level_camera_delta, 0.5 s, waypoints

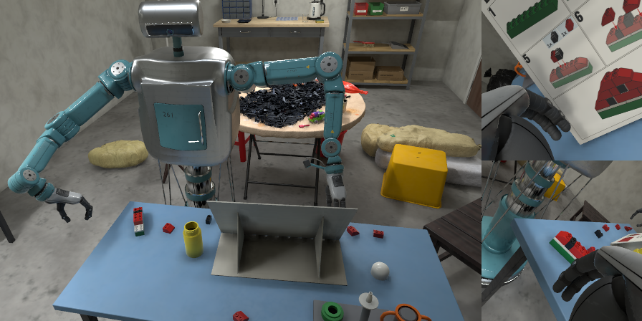R -611 776 923, 1 100 0, 96 -1 28, 47, tips 15 16 124, 24 78 125, 7 78 125. L 297 767 908, -1 100 1, -18 -1 98, 48, tips 15 -16 124, 24 -78 125, 7 -78 125. Base. Camera 859, -2 52 86, 100 3 0

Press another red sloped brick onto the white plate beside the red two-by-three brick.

R500500500500500500499t500500500m500500500 L575524488500486499501t500500500 B500500500
